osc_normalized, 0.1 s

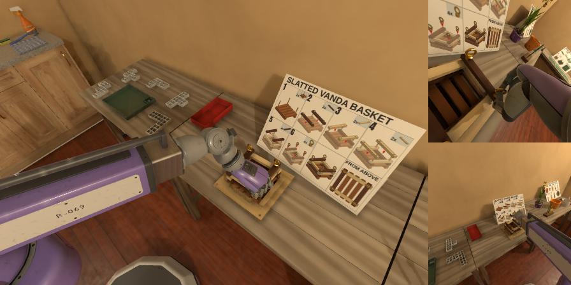R 552 -326 877, 1 2 -100, 15 -99 -2, 0, tips 18 40 103, 19 55 102, 7 34 82, -8 30 74, -17 30 66. Base. Camera 228 -480 1485, 51 45 -73, 54 -83 -14

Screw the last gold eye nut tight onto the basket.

[0.001, 0.005, 0.001, -0.006, 0.003, -0.317, 1.00, 0.000, 0.000, 0.000, -0.001, 0.005, 0.006, 0.000, 0.000, -0.007, 0.000, -0.001, -0.006, 0.000, 0.000, 0.000, 0.000, 0.000, 0.000]
